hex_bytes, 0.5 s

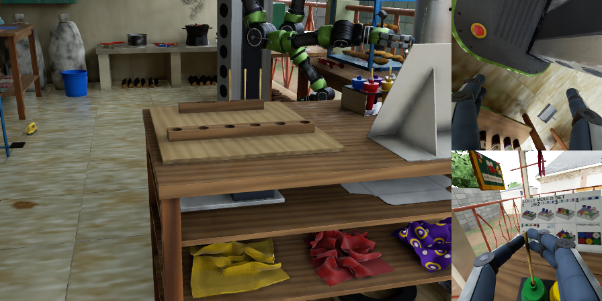R 583 156 1494, 50 5 -86, -86 4 -50, 3, tips 0 -11 145, 12 9 147, -12 10 147. L 350 655 2241, -34 91 23, -76 -41 51, 126, tips 0 75 145, 12 -74 147, -12 -74 146. Base. Camera 1179, 0 33 94, 100 -1 0

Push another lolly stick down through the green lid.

5F981581D800800800FFF800800800800800800800800800800800800800800800000800800800800800800800800800800800800
